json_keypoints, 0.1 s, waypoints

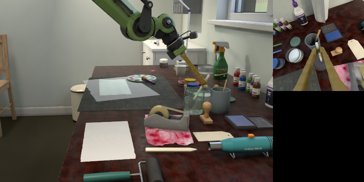R 836 -474 134, 36 -50 -79, -80 -60 1, 7. Camera -133 -969 386, 73 62 -27, 65 -76 0
{"arm": {"points": [792.4, -414.5, 228.3, 846.7, -466.3, 133.7, 825.0, -482.4, 133.9]}}

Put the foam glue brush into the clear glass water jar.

{"arm": {"points": [792.6, -414.7, 225.1, 857.5, -458.2, 130.2, 814.1, -490.4, 130.6]}}
